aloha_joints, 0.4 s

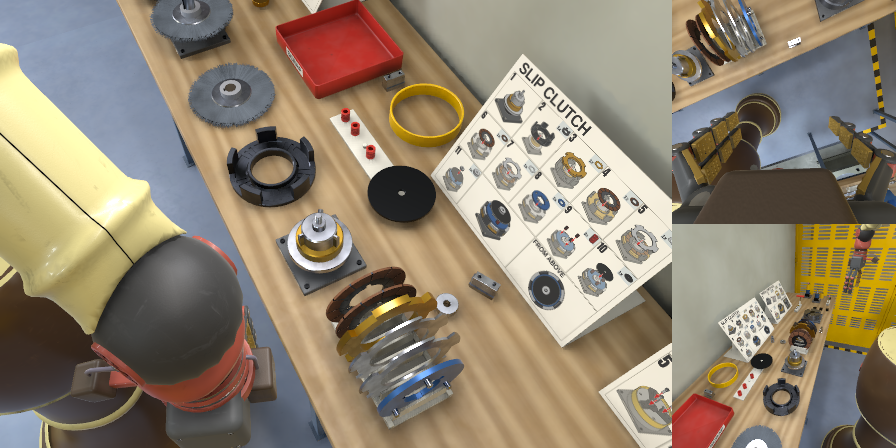R joints 39 5 29 100 0 46 -40, 424 -321 389, 0 0 -100, 1 -100 0, 132. Torso joints 408. Base. Camera 505 -465 962, 5 53 -84, 99 -10 0
[0.686, 0.090, 0.501, 1.747, 0.001, 0.805, -0.701, 1.00, 0.408, 0.000, 0.000, 0.000]

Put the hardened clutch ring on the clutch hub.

[0.580, 0.110, 0.544, 1.767, 0.004, 0.716, -0.686, 1.00, 0.408, 0.000, 0.000, 0.000]
